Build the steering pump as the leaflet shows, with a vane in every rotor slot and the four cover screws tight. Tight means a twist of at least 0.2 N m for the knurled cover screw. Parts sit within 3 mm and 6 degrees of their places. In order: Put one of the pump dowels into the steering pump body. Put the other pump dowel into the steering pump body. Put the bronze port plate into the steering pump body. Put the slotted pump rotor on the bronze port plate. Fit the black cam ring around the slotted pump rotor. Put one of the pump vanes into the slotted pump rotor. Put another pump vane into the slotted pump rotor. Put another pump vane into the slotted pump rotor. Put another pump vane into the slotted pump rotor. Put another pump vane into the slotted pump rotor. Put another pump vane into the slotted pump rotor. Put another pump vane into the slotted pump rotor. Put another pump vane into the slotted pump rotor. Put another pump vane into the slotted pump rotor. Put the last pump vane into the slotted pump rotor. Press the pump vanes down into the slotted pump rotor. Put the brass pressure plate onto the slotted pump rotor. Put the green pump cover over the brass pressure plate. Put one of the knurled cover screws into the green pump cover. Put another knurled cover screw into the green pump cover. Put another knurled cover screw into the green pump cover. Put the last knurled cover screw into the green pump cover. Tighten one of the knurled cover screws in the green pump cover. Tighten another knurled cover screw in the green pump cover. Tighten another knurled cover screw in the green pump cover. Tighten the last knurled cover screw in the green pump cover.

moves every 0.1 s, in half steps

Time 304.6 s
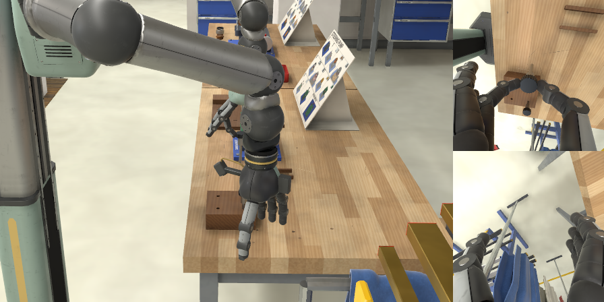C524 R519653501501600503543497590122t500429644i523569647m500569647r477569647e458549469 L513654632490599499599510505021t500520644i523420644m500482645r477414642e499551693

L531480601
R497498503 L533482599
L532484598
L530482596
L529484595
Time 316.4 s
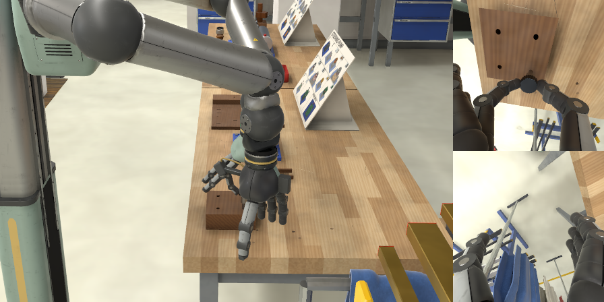C524 R519653502501600503543497590122t500429644i523569647m500569647r477569647e459549469 L514676588490599500599510505021t500520644i523404634m500482645r477405635e502570651

Lt500478491i500507505m500532484r500507505
Li500507504r500507504
Lt500479491i500507504m500531484r500507504
Li500507504r500506503
L499482501i500507504m500531485r500506503
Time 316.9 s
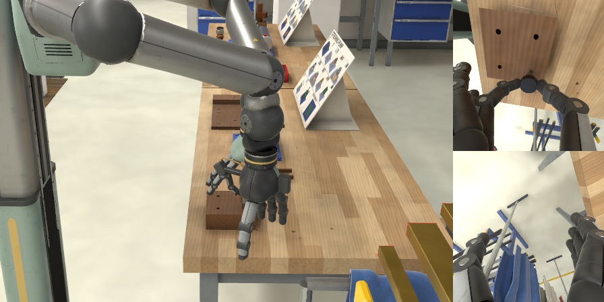C524 R519653502501600503543497590122t500429644i523569647m500569647r477569647e459549469 L514676588490599500599510505021t500520644i523414641m500482645r477415642e502570651

L499456501i500507504r500506503
L499442501
L497440503i500504502r500504502
L499450523e506460519
L497464551e508452539
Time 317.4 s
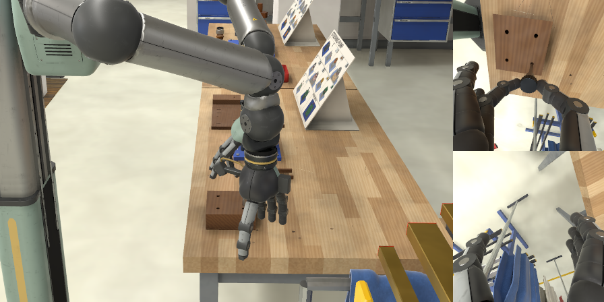C524 R519653501501600503543497590122t500429644i523569647m500569647r477569647e459549469 L514664588490600499599510505021t500520644i523421645m500482646r477421645e503561655

L497474578e507460564
L499480600
L498482609
L497484605
L494484605
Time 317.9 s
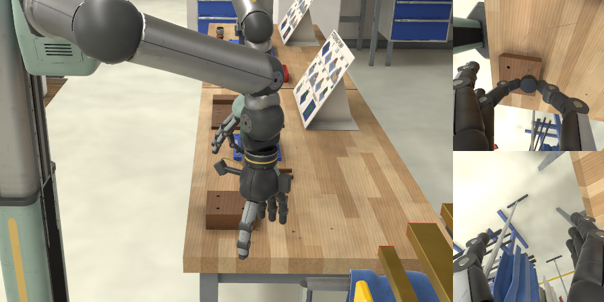C524 R519653502501600503543497590122t500429644i523569647m500569647r477569647e459549469 L515657614490600499599510505021t500520644i523422645m500482646r477422645e503553679

L496482606
L497482607e471476585
L500480608
L501478606
L500478608501500501500
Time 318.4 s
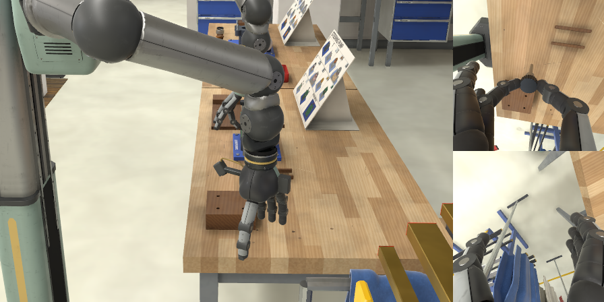C524 R519653502501600503543497590122t500429644i523569647m500569647r477569647e459548469 L515653644490600499599510505021t500520644i523422645m500482646r477422645e494547704

L499478603
L502480603
L500482605e453484556
L501482606
L500480602
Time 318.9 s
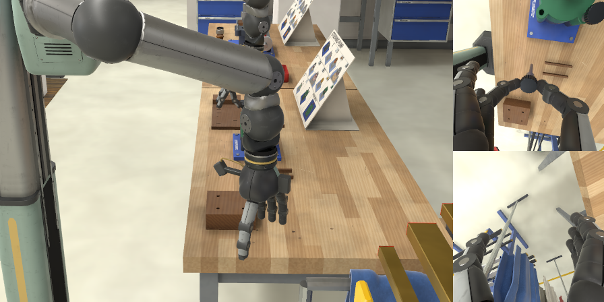C524 R519653502501600503543497590122t500429644i523569647m500569647r477569647e459549469 L516648672490599499599510505021t500520644i523422645m500482646r477422645e480543723

L500480602
L499484595
L498490582
L497502556
L497518527
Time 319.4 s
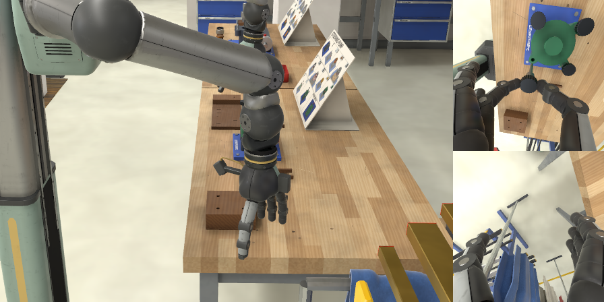C524 R519653502501600503543497590122t500429644i523569647m500569647r477569647e459549469 L516645695490599499599511505021t500520644i523422645m500482646r477422645e468543733

L497518508e506500495
L499508501e509496492
Le506498495
hold
hold
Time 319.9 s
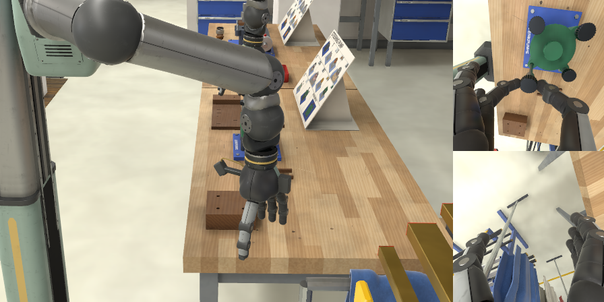C524 R519653502501600503543497590122t500429644i523569647m500569647r477569647e458549469 L517648696490599500599510505021t500520644i523422645m500482646r477422645e468544733

L496500501
L494506500500500497500
L494508500
L497508500
L497508500
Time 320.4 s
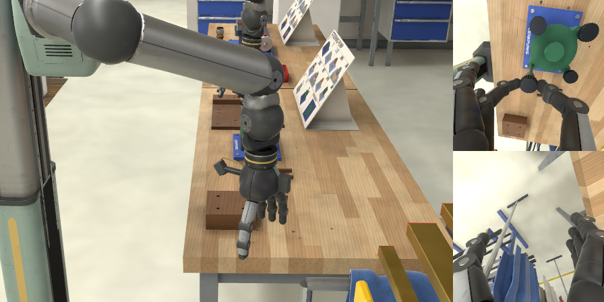C524 R519653502501600503543497590122t500429644i523569647m500569647r477569647e458549469 L516649696491600500599509505021t500520644i523422645m500482646r477422645e468544733

L497510500
L497510500
L497508500
L499508501
L499510501
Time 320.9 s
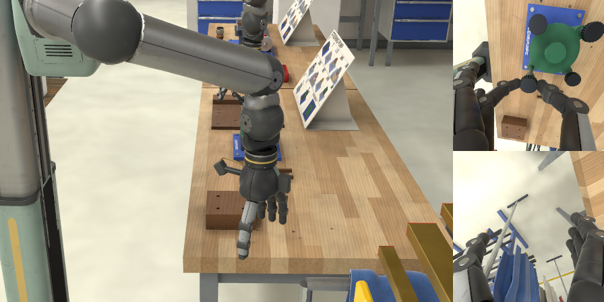C524 R519653502501600503543497590122t500429644i523569647m500569647r477569647e458549469 L516653696491600500599509505021t500520644i523422645m500482646r477422645e469546733

L497510500
L497508500
L497508500
L497510500
L497510500
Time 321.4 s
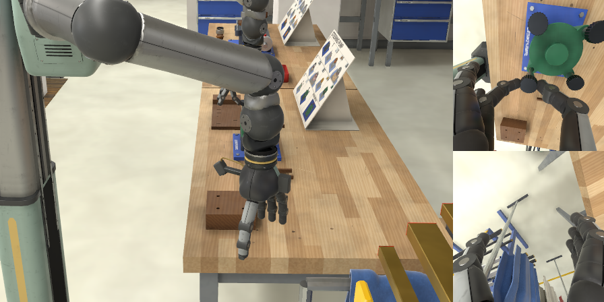C524 R519653502501600503543497590122t500429644i523569647m500569647r477569647e458549469 L516656696491600500599509505021t500520644i523422645m500482646r477422645e469547732

L497510500
L497510500
L497510500
L497510500
L499508501
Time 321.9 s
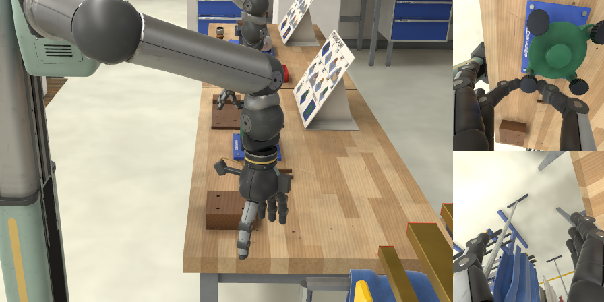C524 R519653502501600503543497590122t500429644i523569647m500569647r477569647e458549469 L516659696491600500599509505021t500520644i523422645m500482646r477422645e470549732

L499508501
L497510500t500480492m500530485
L497510500
L497510500
L497506500
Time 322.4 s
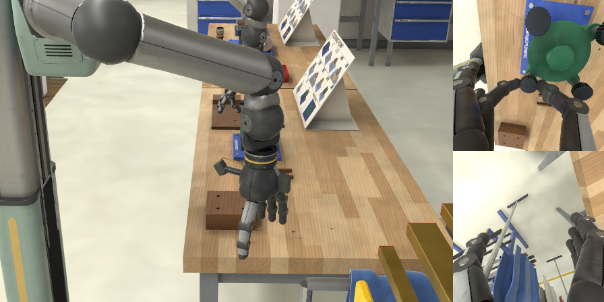C524 R519653502501600503543497590122t500429644i523569647m500569647r477569647e458549469 L516662696491600500599509505021t500520644i523422645m500482646r477422645e471550731

hold
L497498500
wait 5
L496500501t500488496m500518493
Lt500499500m500502500
Lt500501500m500499500
L497500500
Lt500500499
Lt500501500m500499500
Lt500504500m500496500
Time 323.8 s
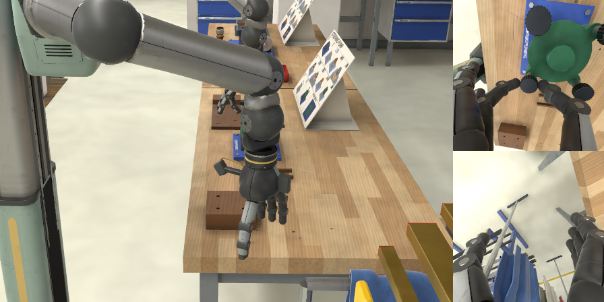C524 R519653502501600503543497590122t500429644i523569647m500569647r477569647e458549469 L516663696491600500599509505026t500523644i523422645m500480646r477422645e471550731

Lt500507500i500488494m500492500r500488494
Lt500508500i500485491r500484491
Lt500504501i500486492r500485491
Li500490492m500498501r500489492
Li500490492r500490492
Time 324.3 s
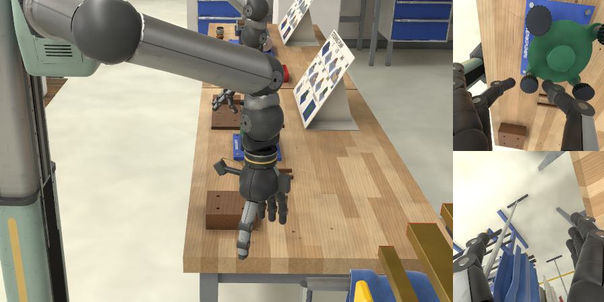C524 R519653502501600503543497590122t500429644i523569647m500569647r477569647e458549469 L516663696491600500599509505041t500530645i523405635m500472646r477404635e471551731

L499488501i500492493r500492494
L499464501
L497448500r500498498
L494446500
L496458501r500498498
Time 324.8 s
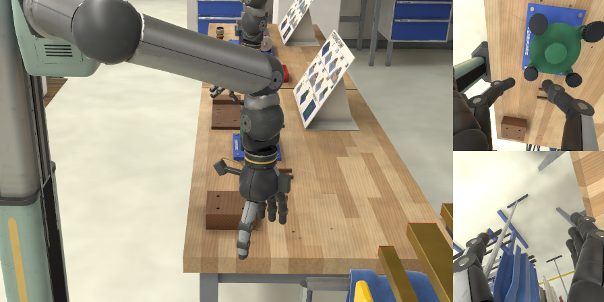C524 R519653502501600503543497590122t500429644i523569647m500569647r477569647e458549469 L516652696491600500599509505041t500530645i523398629m500472647r477400632e468547733

L497480503i500499500r500496497
L499494501
Lr500498498
hold
hold
hold
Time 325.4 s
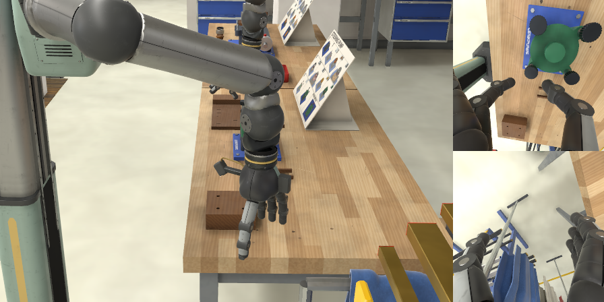C524 R519653502501600503543497590122t500429644i523569647m500569647r477569647e459549469 L516651696491600500599509505041t500530645i523397629m500472647r477397629e468546734

L496500498
L497500497
hold
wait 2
Lt500502500i500501501m500498500r500501501
Lt500512503i500507506m500488503r500507506
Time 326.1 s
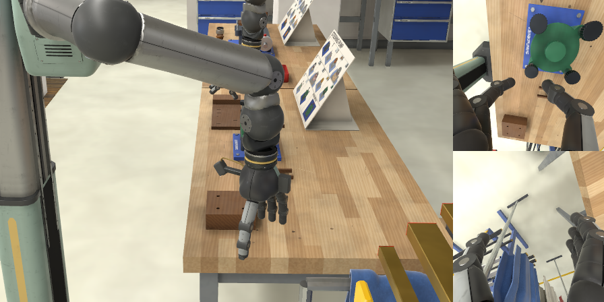C524 R519653502501600503543497590122t500429644i523569647m500569647r477569647e459549469 L516651696491600500599509505041t500530645i523397629m500472647r477397629e468546733

Lt500528504i500517512m500475503r500517512
Lt500539500i500520513m500462500r500523514
Lt500535497i500521511m500470498r500522512
Lt500524496i500514507m500479497
Lt500513497m500490497
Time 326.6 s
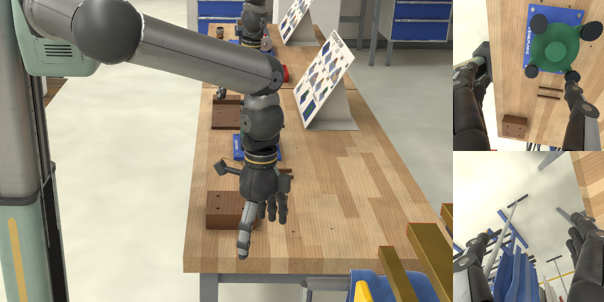C524 R519653502501600503543497590122t500429644i523569647m500569647r477569647e458549469 L516651696491600500599509505122t500571647i523422645m500431648r477423646e468546733

Lt500505498
Lt500501499
L499498501499486499500t500497499i500504500m500502500r500504500
L499498501499456499500t500494499i500507500m500506500r500507500
L496498501501428499500t500491500i500509500m500509500r500509500
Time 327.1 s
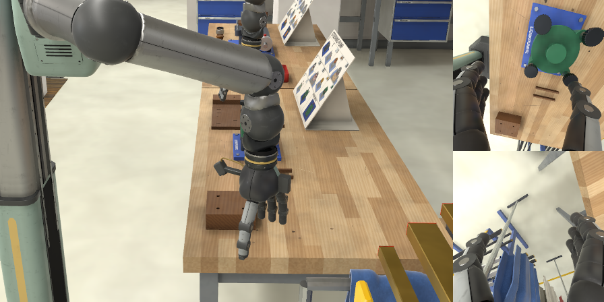C524 R519653502501600503543497590122t500429644i523569647m500569647r477569647e458549469 L516651696491600498597509521125t500572645i523430647m500430647r477430647e467547734

L496498501501408499500t500490500i500510500m500510500r500510500e487508509
L499498501500396497500t500491500i500510500m500510500r500510500
L499498501500392497500t500492500i500511500m500510500r500510500
L497500500501392499500t500494500i500511500m500511500r500511500e487510509
L497500500503392500500t500494500i500511500m500511500r500511500
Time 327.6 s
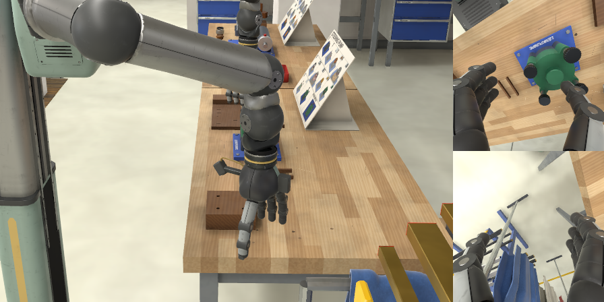C524 R519653502501600503543497590122t500429644i523569647m500569647r477569647e458549469 L516651696498600494539507592096t500559646i523446647m500446647r477446647e461550738

L497498500503390500500t500493500i500511500m500511500r500511500
L497498500503392500500t500492500i500511500m500511500r500511500
L497496500503392500500t500492500i500511500m500512500r500511500e500502500
L497498500501390501500t500491500i500511500m500512500r500511500
L497498500501392501500t500490499i500512500m500512500r500512500
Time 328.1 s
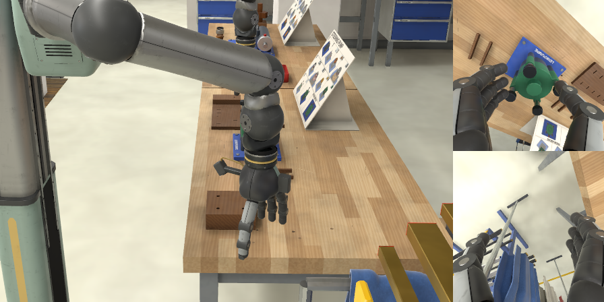C524 R519653502501600503543497590122t500429644i523569647m500569647r477569647e459549469 L516650696502600497440504580069t500550646i523462647m500463647r477462647e460552739

L496500501503392503500t500490499i500505500m500505500r500505500
L499498501501392501500t500490500i500505500m500505500r500505500e512502489
L500498500501392501500t500490500i500504500r500504500
L500500500500394503500t500489500m500503500
L497508500500400503500t500497499i500503499m500503499r500503499
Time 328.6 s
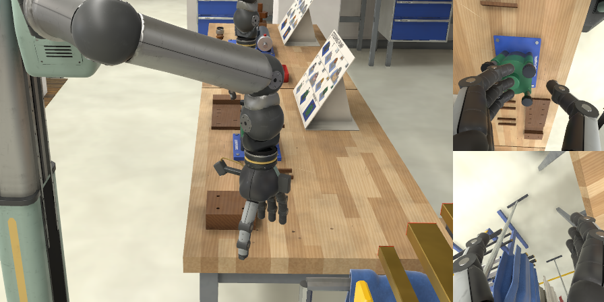C524 R519653502501600503543497590122t500429644i523569647m500569647r477569647e458549469 L516651696501600500400501491047t500536645i523471647m500471647r477471647e461554738

L496518501499418501500t500487497i500508498m500508498r500508498
L496528501499446501500t500498500i500501500m500501500r500501500e509508495
L499528501500472500500t500497500i500501500m500501500r500501500
L500514500i500497501m500497501r500497501
hold
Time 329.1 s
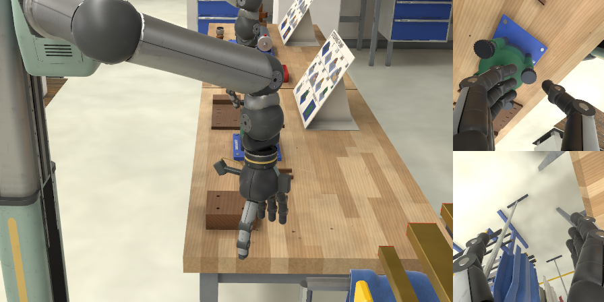C524 R519653502501600503543497590122t500429644i523569647m500569647r477569647e459549469 L516657696500600500414500448038t500530644i523474646m500474646r477474646e463556738

Lr500498500
hold
Re508490503 L497504500i500499500m500499500e509494498
L497518500
L497528500
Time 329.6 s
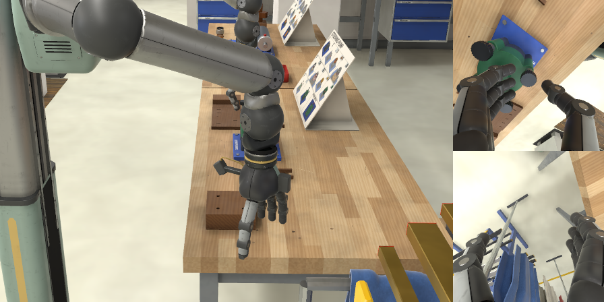C524 R519653502501600503543497590122t500429644i523569647m500569647r477569647e459548470 L516658696500600500414500449040t500530644i523472647m500472647r477472646e463556737

L497530500
L497518500
L497508500
hold
hold
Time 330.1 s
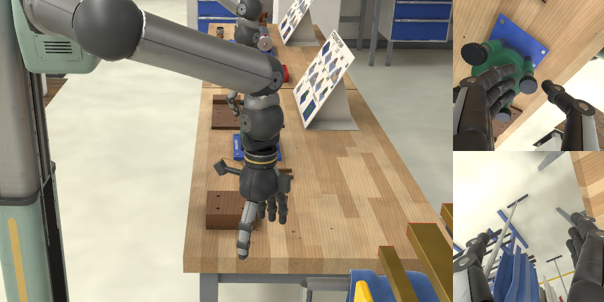C524 R519653502501600503543497590122t500429644i523569647m500569647r477569647e459548470 L516663696500600500414500449040t500530644i523472647m500472647r477472646e464558737

hold
L499498501t500498501i500504500m500503500r500503500
Lt500494501i500507500m500507500r500506500
Lt500491500i500510500m500510500r500509500
Lt500490500i500505500m500505500r500505500
Lt500495500i500506500m500505500r500505500
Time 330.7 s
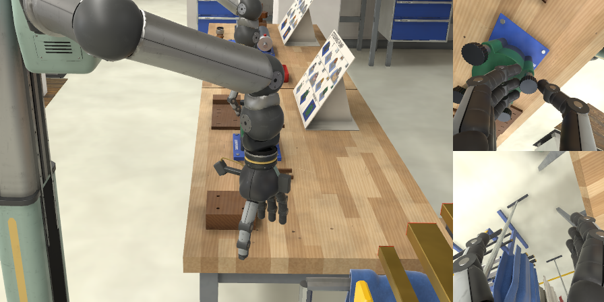C524 R519653502501600503543497590122t500429644i523569647m500569647r477569647e459548470 L516663696500600500414500449025t500522645i523480647m500479647r477480646e464558737

Lt500499500i500501500m500501500r500501500
Lt500490496i500506498m500507498r500505499
Lt500478490i500511496m500514495r500511496
L497498500500520500500t500472486i500514495m500517494r500514495
L500498500500564500500t500475488i500509496r500509496
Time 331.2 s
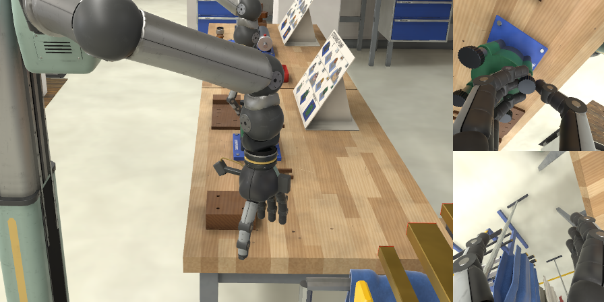C524 R519653502501600503543497590122t500429644i523569647m500569647r477569647e459548470 L515663696500600500409500460021t500517644i523493643m500478647r477492643e464558737

L501498501500596500500t500478489i500505498m500520493r500505498e509488495
L504496502499608499500t500482492i500501500m500519494r500500501
L504498502500610500500t500484494i500499502m500516496r500498502
L503498500500612500500t500486495i500497502m500515496r500497502e510490493
L503498500500612500500t500488495i500497501m500514496r500497501
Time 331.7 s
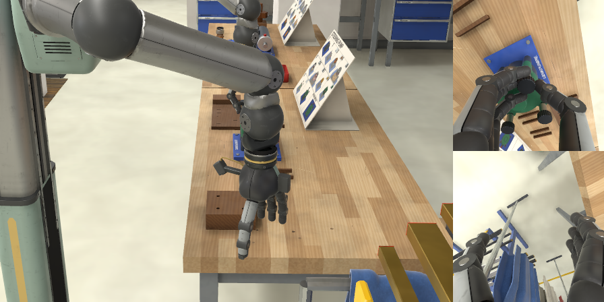C524 R519653502501600503543497590122t500429644i523569647m500569647r477569647e459548470 L515663697500600500412500547021t500517644i523494643m500478647r477492643e465555736

L501498499500612500500t500490496i500497501m500513497r500497501e510484491
L503498497500612500500t500492497i500496501m500512497r500496501
L503498497500610500500t500493497m500513496
L500498497500612500500
L500498497500612500500t500491496
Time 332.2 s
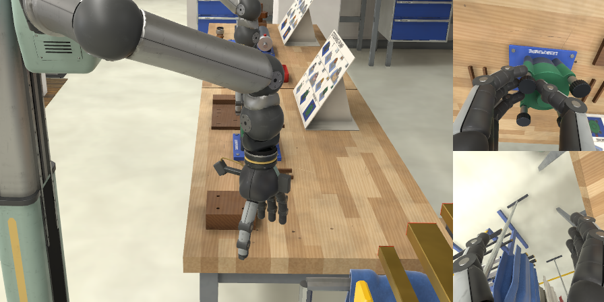C524 R519653502501600503543497590122t500429644i523569647m500569647r477569647e459548470 L516663697500600500507500600022t500519644i523490644m500479647r477488644e466552735

L500498497500610500500t500488496i500501500m500513496r500501500
L500498497500610500500t500486495i500502500m500514496r500502500e506502497
L499498499500608500500t500485494i500503499m500515495r500503499e501510501
L499498499500610500500t500486495
L499498499500610500500t500488496i500501500m500515496r500501500
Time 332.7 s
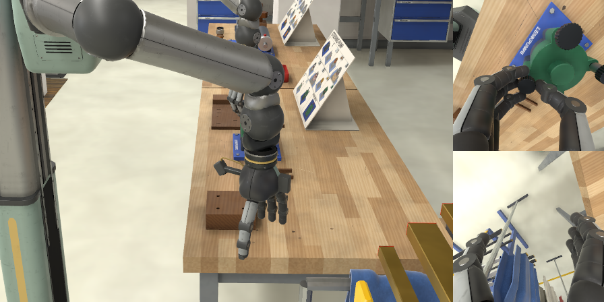C524 R519653502501600503543497590122t500429644i523569647m500569647r477569647e459548470 L517663696500600500590501544022t500518644i523492644m500479647r477490644e466553735

L499496499500610500500t500489496i500499500m500513496r500499500e506500497
L497496500500610500500t500491497i500498501m500512497r500498501
L497498500499610499500t500492497m500512497
L497498500500608497500t500493498i500498501m500511497r500498501e501504499
L496498501501608499500t500494498i500498501r500498501
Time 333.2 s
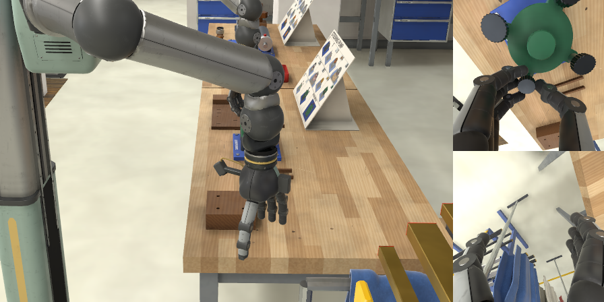C524 R519653502501600503543497590122t500429644i523569647m500569647r477569647e459548470 L517663696500600500583500445022t500518645i523490645m500478647r477488645e467553735

L496498501500608500500
L499498501500610500500t500495498i500498500m500510497r500498500
L499498501500610500500i500498500r500498500e503506500
L499498501499610499500t500495498m500510497
L499500501499608499500t500493498m500511497r500500501
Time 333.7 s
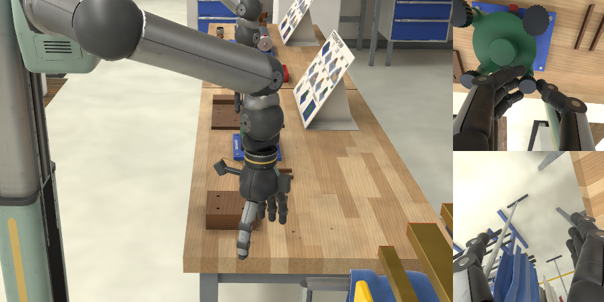C524 R519653502501600503543497590122t500429644i523569647m500569647r477569647e459548470 L516663696500600500494500400023t500520645i523488645m500479647r477486645e467553735

L499498501500608500500t500490496i500502499m500512496r500502499
L499498501500590500500t500488496i500503499m500512496r500503499
L500498500500546500500
hold
Lt500489496
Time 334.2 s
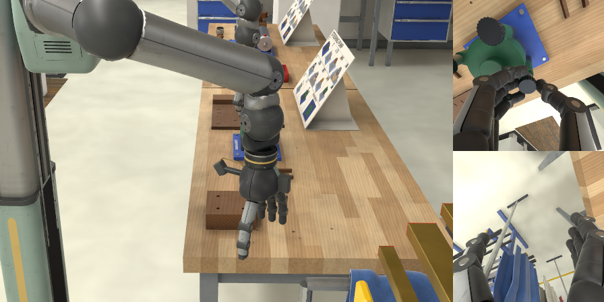C524 R519653502501600503543497590122t500429644i523569647m500569647r477569647e459548470 L516663696499600500446500416022t500519645i523490644m500479647r477489645e467551734

Lt500490496
L499498501500498497500t500495498m500507498
L500498503500492497500t500499500m500501500
L501498501500470500500t500501500i500499500m500499500r500499500
L500498500500430500500e504504496
L500498500500400500500i500498500m500499500r500498500
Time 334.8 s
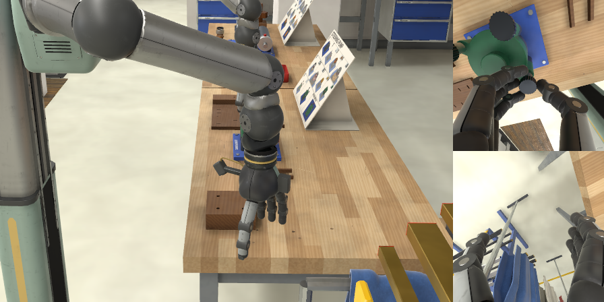C524 R519653502501600503543497590122t500429644i523569647m500569647r477569647e459548470 L516663696500600500470501405026t500521645i523490644m500478647r477488645e467552735

L499500501500392500500t500500499i500498500m500499500r500498500
L499500501500390500500t500504499i500495500m500495499r500495500
L499498501500390500500t500508499i500489501m500494499r500490501e500508500
L496498501500392500500t500506500i500488502m500496500r500490502
L497498500500392500500m500499500r500492502
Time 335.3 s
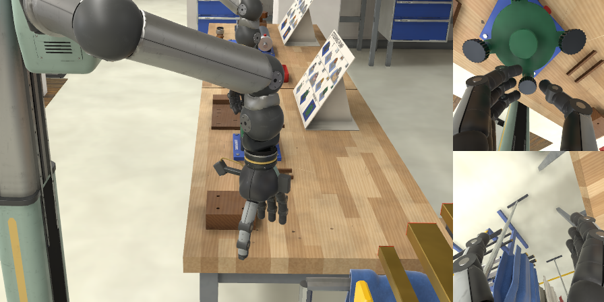C524 R519653502501600503543497590122t500429644i523569647m500569647r477569647e459548470 L517663696500600500567500426036t500527644i523480645m500473647r477479645e466555736

L499498501500390500500t500501500i500495501m500501500
L499500501500390500500i500497501e501510499
L497500500500390500500
L497500500500390500500r500499500
L496500501500390500500
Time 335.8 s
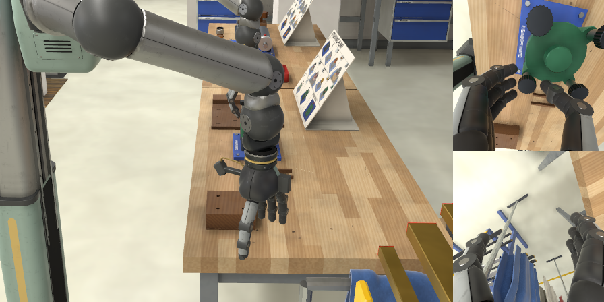C524 R519653502501600503543497590122t500429644i523569647m500569647r477569647e459548470 L517663696499600500598501521036t500527645i523475647m500474647r477475647e464558736

L497498500500390500500e500504500
L497498500500390500500
L499496501500390500500
L497498503500392500500
L497500500500392500500
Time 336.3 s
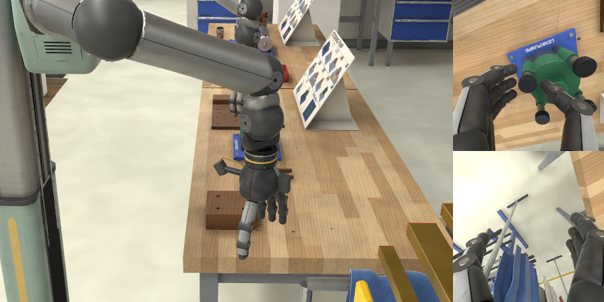C524 R519653502501600503543497590122t500429644i523569647m500569647r477569647e459548470 L517663696500600499531500595036t500527645i523475647m500474647r477475647e463561737

L496500498500390500500e503508497
L497498500500390500500
L497498500500390500500
L496500501500390500500e503506497
L497500500500390500500
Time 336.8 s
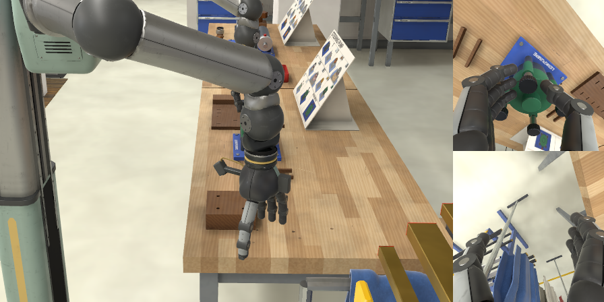C524 R519653502501600503543497590122t500429644i523569647m500569647r477569647e459548470 L516663696500600500434500575036t500527645i523475647m500474647r477475647e462563737

L497498500500390500500
L497498500500392500500
L497498500500390500500
L497498500500392500500e501504499
L497498500500392500500
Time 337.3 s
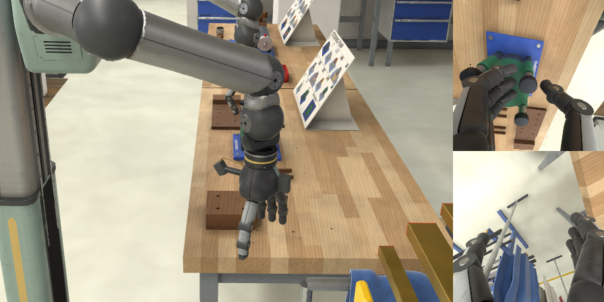C524 R519653502501600503543497590122t500429644i523569647m500569647r477569647e459548470 L516663696500600500402500480036t500527645i523475647m500474647r477475647e462565737

L499498499500410500500
L497498500500454500500
L499498501
hold
hold
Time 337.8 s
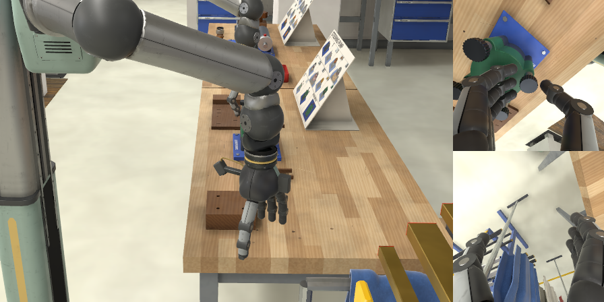C524 R519653502501600503543497590122t500429644i523569647m500569647r477569647e459548470 L516663696500600500418500443036t500527645i523475647m500474647r477475647e462566737

Lt500498501i500503500m500504500r500503500
Lt500494501i500505500m500505500r500505500
Lt500491500i500505500m500505500r500505500
Lt500494500i500505500m500505500r500505500
Lt500495500i500505500m500505500r500505500
Lt500495498i500502499m500502499r500502499
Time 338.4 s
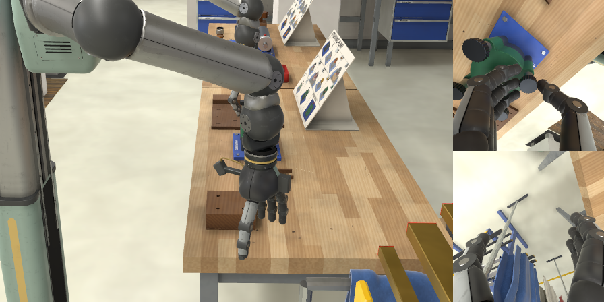C524 R519653502501600503543497590122t500429644i523569647m500569647r477569647e459548470 L516663696500600500418500443025t500522645i523481647m500480647r477481647e462566737

Lt500483493i500507497m500509497r500507497
Lt500473486i500512495m500514494r500512495
L500498500499520499500t500474487
L501498501499564499500t500476489i500507498m500517495r500507498
L503496503501598499500t500479491e510486496
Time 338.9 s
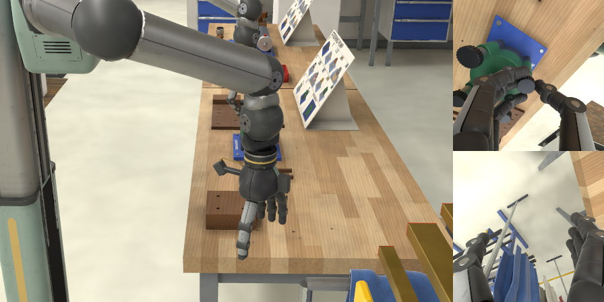C524 R519653502501600503543497590122t500429644i523569647m500569647r477569647e459548470 L515663696500600500408500462021t500516643i523493642m500478647r477493642e461566738

L504496504501610499500t500482492i500500501r500500501
L505498503500610500500t500484493i500498501m500518494r500498501
L504498502500610500500t500486494i500497501m500513496r500497501
L504498499499612499500t500489496i500496502m500512497r500496502
L504498499499612501500t500490496i500496501m500511497r500496501e507492496
